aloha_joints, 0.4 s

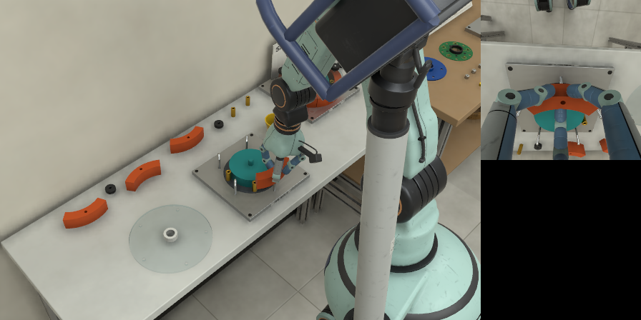R joints 11 8 144 11 18 -75, 279 -45 926, 6 2 -100, 58 81 6, 24, tips 0 -18 145, 15 9 145, -21 12 146. Torso joints 288. Base. Camera -211 755 1932, 42 -55 -72, -79 -61 1
[0.184, 0.138, 2.521, 0.191, 0.310, -1.307, 0.17, 0.000, -0.018, 0.145, 0.015, 0.009, 0.145, -0.021, 0.012, 0.146, 0.288, 0.000, 0.000, 0.000]

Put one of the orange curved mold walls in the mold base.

[0.181, 0.169, 2.527, 0.216, 0.273, -1.330, 0.06, -0.001, -0.015, 0.144, 0.011, 0.013, 0.144, -0.008, 0.003, 0.139, 0.288, 0.000, 0.000, 0.000]
